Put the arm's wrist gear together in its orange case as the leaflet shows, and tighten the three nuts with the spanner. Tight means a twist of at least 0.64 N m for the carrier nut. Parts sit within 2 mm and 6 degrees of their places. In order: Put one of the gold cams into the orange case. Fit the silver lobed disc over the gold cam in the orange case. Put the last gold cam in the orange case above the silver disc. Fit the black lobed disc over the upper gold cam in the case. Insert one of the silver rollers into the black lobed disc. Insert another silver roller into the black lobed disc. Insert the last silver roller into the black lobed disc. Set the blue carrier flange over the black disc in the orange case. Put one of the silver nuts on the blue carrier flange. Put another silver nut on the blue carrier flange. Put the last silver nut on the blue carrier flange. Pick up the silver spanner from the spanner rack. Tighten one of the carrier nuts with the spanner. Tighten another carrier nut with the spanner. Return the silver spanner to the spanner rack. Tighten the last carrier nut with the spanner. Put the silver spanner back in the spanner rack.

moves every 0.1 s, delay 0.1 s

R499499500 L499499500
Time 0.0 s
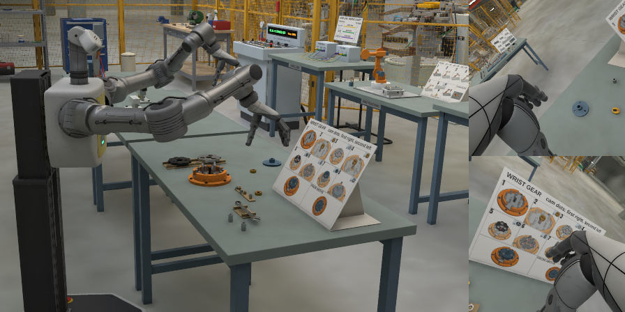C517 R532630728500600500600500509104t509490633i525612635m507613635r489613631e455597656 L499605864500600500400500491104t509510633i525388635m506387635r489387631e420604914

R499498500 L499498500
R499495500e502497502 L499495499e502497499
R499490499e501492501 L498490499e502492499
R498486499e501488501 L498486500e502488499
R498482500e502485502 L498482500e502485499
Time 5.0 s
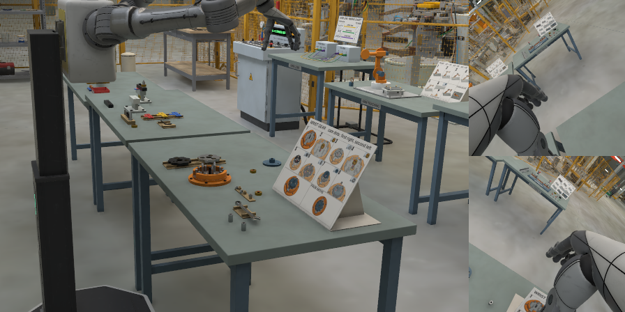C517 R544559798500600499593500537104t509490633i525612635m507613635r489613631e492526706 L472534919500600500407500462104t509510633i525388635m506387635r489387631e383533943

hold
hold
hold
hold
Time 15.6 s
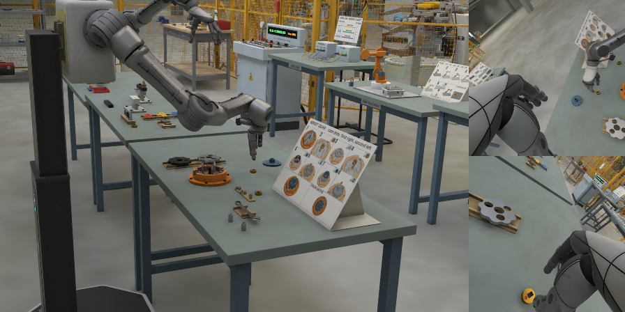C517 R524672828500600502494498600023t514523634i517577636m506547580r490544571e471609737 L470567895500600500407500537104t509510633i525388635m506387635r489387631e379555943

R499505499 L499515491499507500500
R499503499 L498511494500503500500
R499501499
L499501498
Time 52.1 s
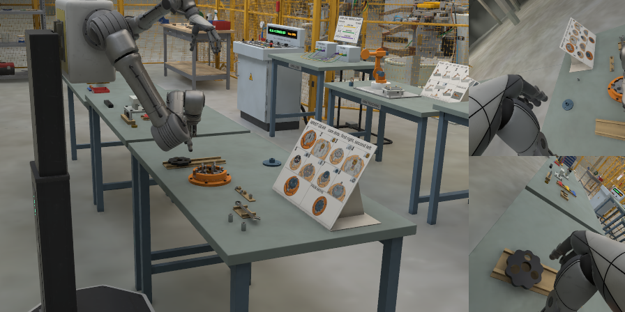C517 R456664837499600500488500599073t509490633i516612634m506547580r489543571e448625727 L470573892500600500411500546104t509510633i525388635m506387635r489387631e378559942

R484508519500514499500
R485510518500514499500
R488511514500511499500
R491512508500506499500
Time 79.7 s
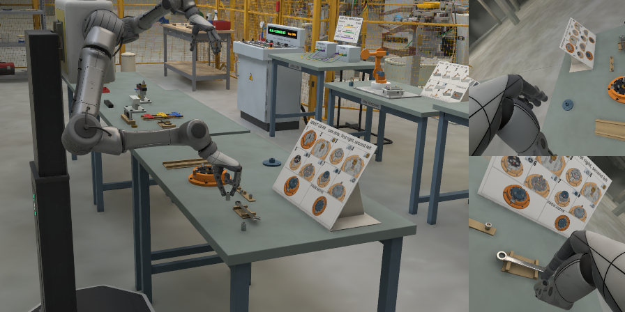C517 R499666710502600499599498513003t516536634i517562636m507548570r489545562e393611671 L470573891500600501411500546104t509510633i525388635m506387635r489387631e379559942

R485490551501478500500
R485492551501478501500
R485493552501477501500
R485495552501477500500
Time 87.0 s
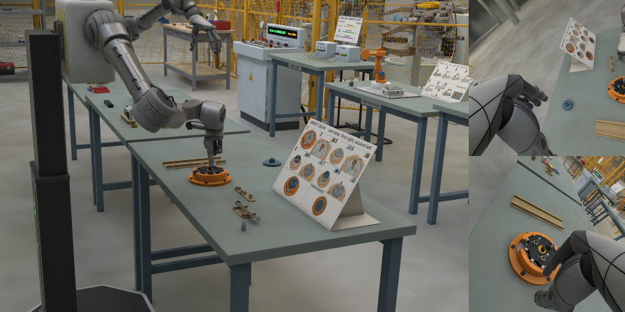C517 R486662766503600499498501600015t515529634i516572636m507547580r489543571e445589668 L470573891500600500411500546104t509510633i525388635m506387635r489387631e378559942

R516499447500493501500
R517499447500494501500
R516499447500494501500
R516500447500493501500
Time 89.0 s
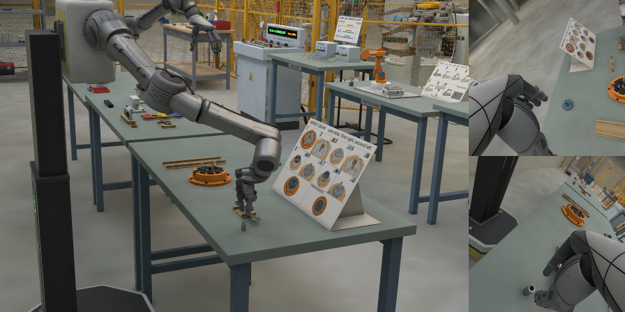C517 R514672678500600502462498592015t515529634i516572636m507547580r489543571e454579668 L470573891500600501411500546104t509510633i525388635m506387635r489387631e378559942

hold
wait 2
R498498502
R497498502
hold
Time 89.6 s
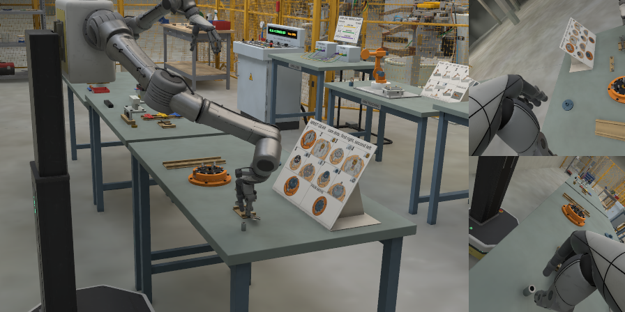C517 R514672678500600502462498592015t515529634i516572636m507547580r489543571e453579668 L471573891500600501411500546104t509510633i525388635m506387635r489387631e378559942

hold
R499499501
R499500501
R498505500
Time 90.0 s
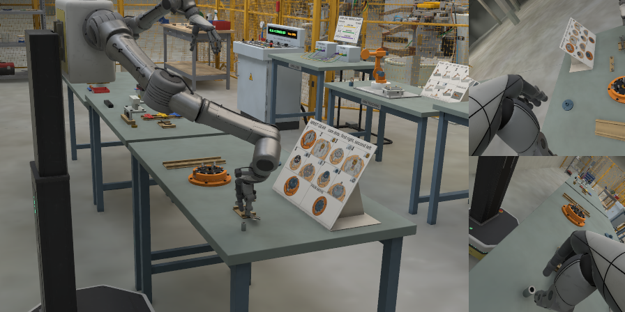C517 R513672678500600502462498592015t515529634i516572636m507547580r489543571e453579668 L471573891500600501411500546104t509510633i525388635m506387635r489387631e378559942

R497511499
R498516500
R499518500500500500500
R499515501
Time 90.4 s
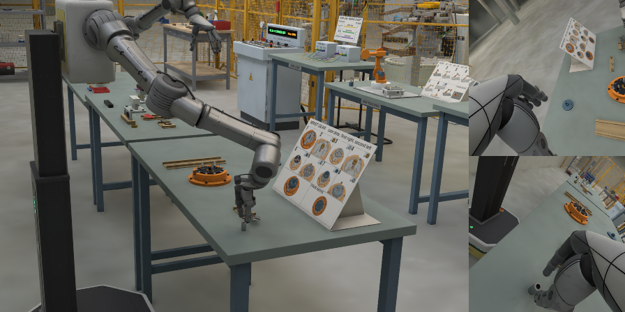C517 R513680678499600502462498593015t515529634i516572636m507547580r489543571e455584673 L471573891500600501411500546104t509510633i525388635m506387635r489387631e378559942

R498511501
R499505501
hold
hold
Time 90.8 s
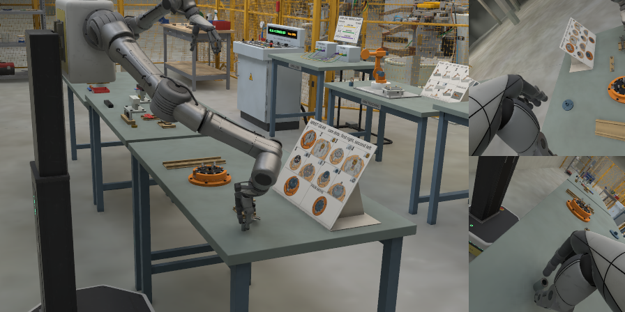C517 R513683678499600502462498592015t515529634i516572636m507547580r489543571e457586675 L471573891500600501411500546104t509510633i525388635m506387635r489387631e378559942

hold
hold
Rt501503500i500496500
Rt501506500i500493500
R498499500t501506500i500493500
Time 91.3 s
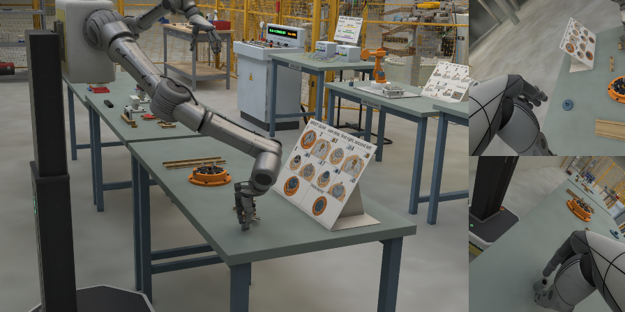C517 R513682678499600502462498592011t515531634i517569636m507547580r489543571e457586675 L471573891500600501411500546104t509510633i525388635m506387635r489387631e378559942

Rt501505500i501492500
Rt501505500i501493500
Rt501505500i501493500
Rt500503499i500495498
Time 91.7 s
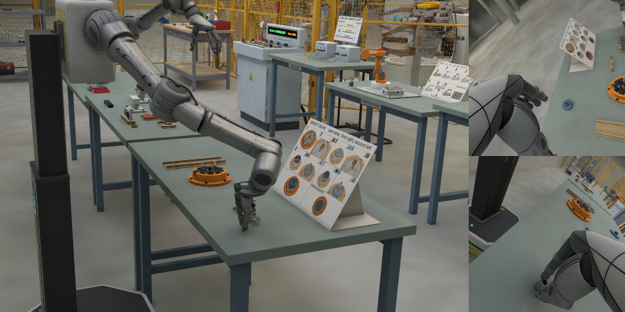C517 R513683678499600502462498593003t516536635i517563637m507547580r489543571e457586675 L471573891500600501411500546104t509510633i525388635m506387635r489387631e378559942

Rt500507497i501491496m500500497r500500498
Rt501508497r500500497
Rt501510497i501491497m500500496r500500497
R499498501t501509498m500500497r500500497
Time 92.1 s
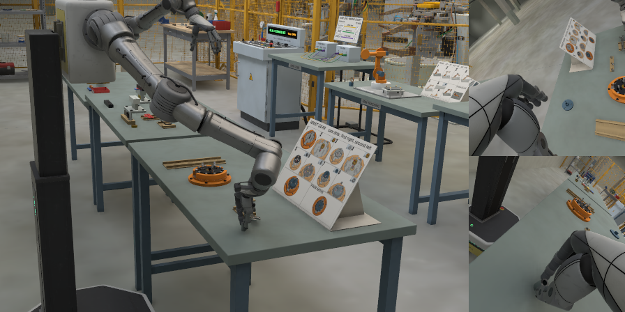C517 R513683678499600502462498593002t516536634i517561636m507547577r489543569e457586675 L471573891500600501411500546104t509510633i525388635m506387635r489387631e378559942

Rt501509498m500500497r500500497
Rt501509498m500500497r500500497
hold
Rt501509498m500500497r500501497
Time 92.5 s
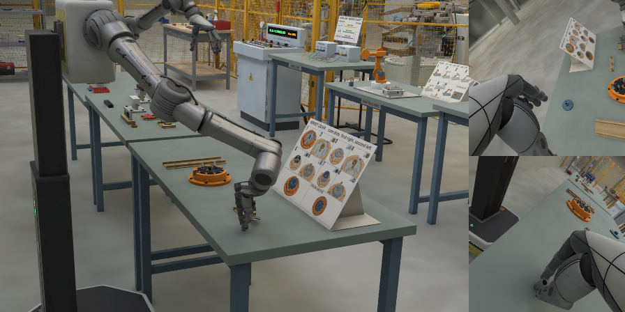C517 R513683678499600502462498593002t516536634i517561636m507548574r489543565e457586675 L471573891500600501411500546104t509510633i525388635m506387635r489387631e378559942

R499493500e503494499
R498484500t501509498m500500497r500501498e499488491
R498477502e495485486
R497476504500499500500m500500498r500501499
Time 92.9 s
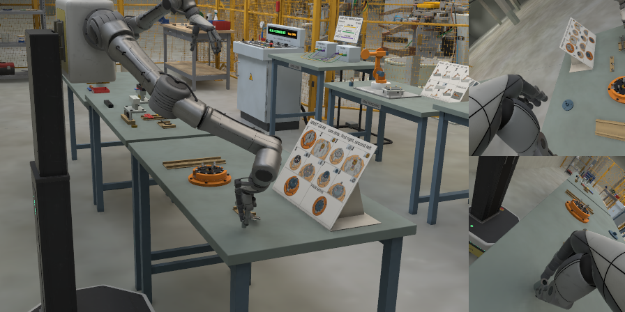C517 R513677678499600501462498593002t516536635i517561636m507548571r489545563e455582671 L471573891500600501411500546104t509510633i525388635m506387635r489387631e378559942

R496476510500498500500
R494478522501497500500
R492480534501495500500
R490483544501494500500
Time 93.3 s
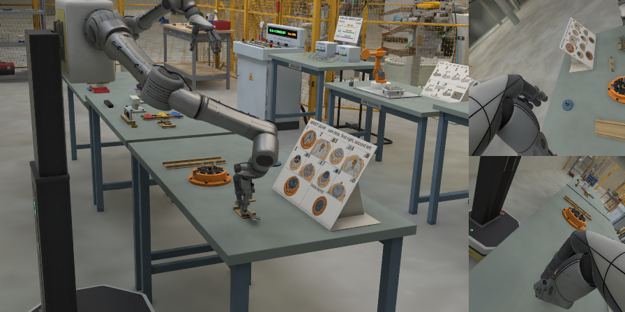C517 R511668687500600501457499591002t516536635i517561636m507548570r489545562e451575665 L470573891500600501411500546104t509510633i525388635m506387635r489387631e378559942

R488485549501494501500e499490496
R487488551501494500500
R488490552501494500500
R488492553501494500500
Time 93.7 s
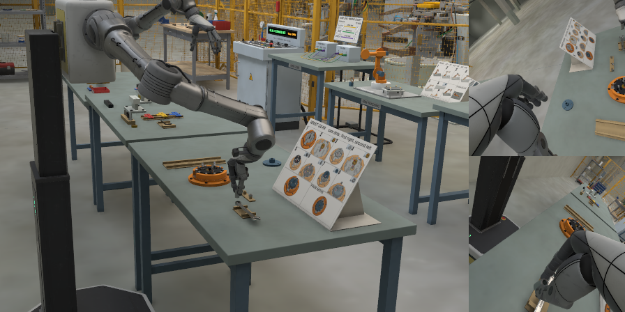C517 R507663708499600501449499586002t516536635i517561636m507548570r489545562e451572663 L471573891500600501411500546104t509510633i525388635m506387635r489387631e379559942

R488493552501494500500
R488494551501494500500
R488494552501494500500e513510514
R487495552500494500500e516511517
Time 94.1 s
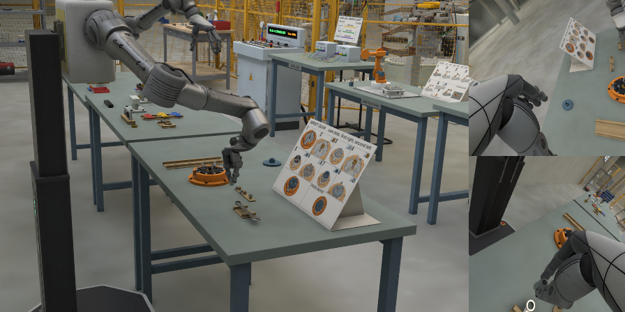C517 R502661731499600501442498581002t516536635i517561636m507548570r489545562e455575667 L471573891500600501411500546104t509510633i525388635m506387635r489387631e379559942

R488495552500494500500
R488497552501494500500
R488497552501494500500
R487497552501494500500
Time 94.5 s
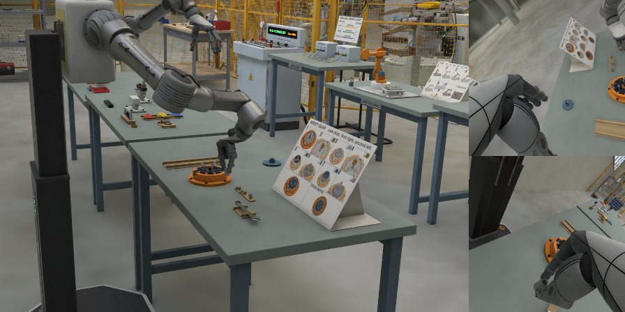C517 R497660753499600501434498575002t516536635i517561636m507548570r489545562e461582676 L471573891500600501411500546104t509510633i525388635m506387635r489387631e379559942

R488498552501494500500
R488499552500494500500
R488500551500494500500
R488500551501494500500
